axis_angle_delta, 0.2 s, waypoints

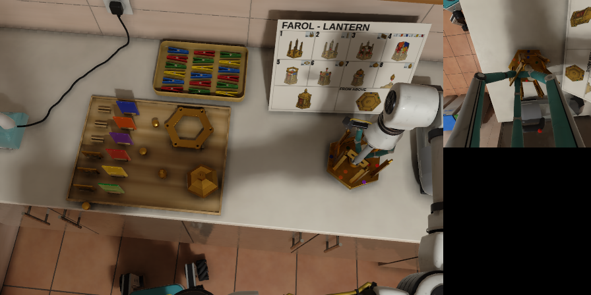R 348 -674 1080, 0 0 -100, 62 -78 1, 0, tips 0 -8 199, 4 4 198, -4 4 198. Base. Camera 63 -264 2041, 36 -6 -93, -16 -99 0

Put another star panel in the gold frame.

position: -0.1 0.0 -0.4; gripper: 0.7; thumb: 0.0 1.3 -0.5; index: -1.4 -1.0 -0.7; middle: 1.4 -1.0 -0.7
base: 0.0 0.0 0.0
